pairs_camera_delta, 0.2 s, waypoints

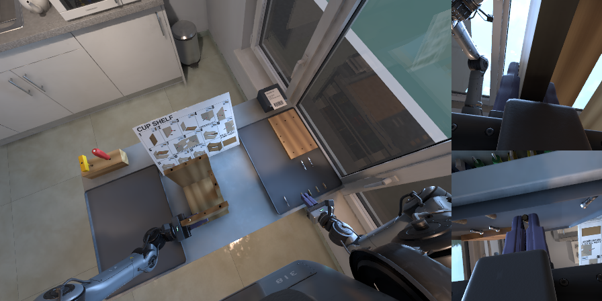R 370 219 905, -30 -45 84, -92 38 -13, 6. L -90 271 791, 92 -38 12, -40 -86 30, 20. Base. Camera 962, 0 -33 -94

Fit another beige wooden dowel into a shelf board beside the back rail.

R: position x=-13 y=-19 z=-15 rotation rx=-0.8 ry=-1.5 rz=+1.1 grip=-1 | L: position x=+0 y=-1 z=-1 rotation rx=-0.2 ry=-0.1 rz=+0.1 grip=-20 | base forward=+0 left=+0 turn_left=+0.0
